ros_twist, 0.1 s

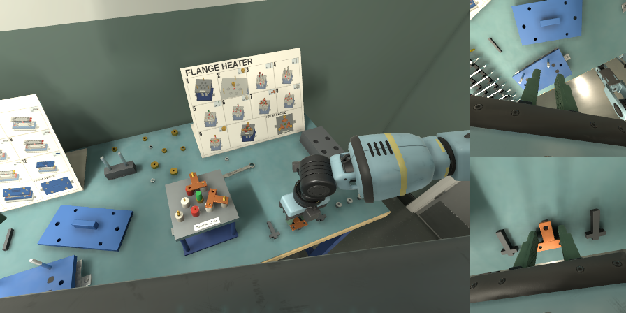R 364 -214 20, 1 -1 -100, 22 -97 1, 34. L 339 398 251, 0 0 -100, -53 -85 0, 25. Base. Head -7 50. Camera 121 -9 613, 63 -8 -77, -12 -99 0

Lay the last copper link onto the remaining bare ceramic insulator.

right_twist: {linear: {x: 0.010, y: 0.000, z: 0.000}, angular: {x: 0.01, y: 0.09, z: -0.09}}
right_gripper: {position: 0.034}
left_twist: {linear: {x: 0.000, y: 0.000, z: 0.000}, angular: {x: 0.00, y: 0.00, z: 0.00}}
left_gripper: {position: 0.025}
cmd_vel: {linear: {x: 0.000, y: 0.000}, angular: {z: 0.00}}
head: {pan: 0.00, tilt: 0.00}
